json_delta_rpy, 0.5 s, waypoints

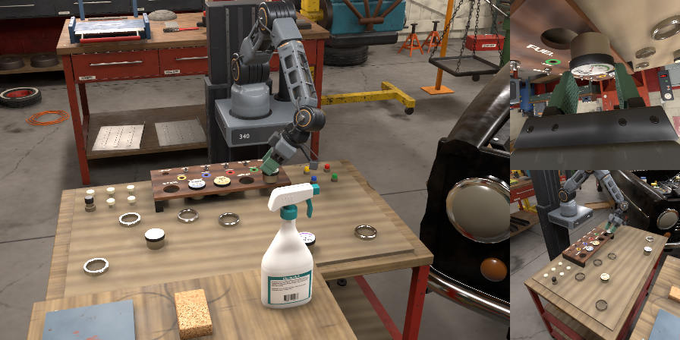R 488 -42 125, -21 -58 -79, 94 -35 1, 51. Base. Camera 1904 -407 845, -87 20 -45, 23 97 0

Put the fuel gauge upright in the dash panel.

{"arm": {"position": {"x": -30.3, "y": 10.4, "z": -7.2}, "rotation": {"roll": 0.0, "pitch": -0.1, "yaw": -3.4}, "grip": 0.40}, "base": {"forward": 0.2, "left": 0.0, "turn_left": 0.0}}
